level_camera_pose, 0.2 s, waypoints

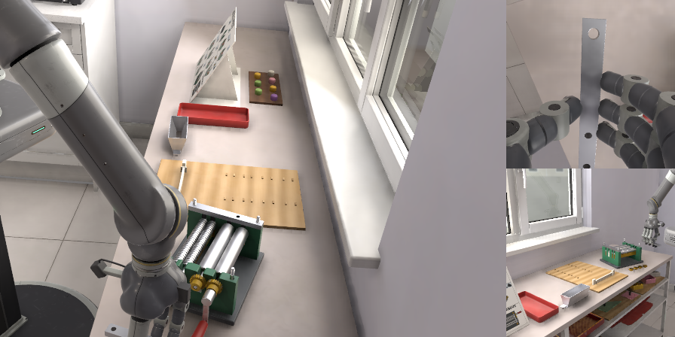R -99 748 586, 0 100 0, 29 0 96, 15, tips 0 -21 175, 30 17 178, 0 17 178, -30 17 178. Base. Camera 858, 6 54 84, 99 -10 0
R475687397500600500529500596015t500500500i500500500m500500500r500500500 B500500500

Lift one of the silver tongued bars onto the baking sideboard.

R475697395500600499529501596000t500513495i500491497m500494497r500493497
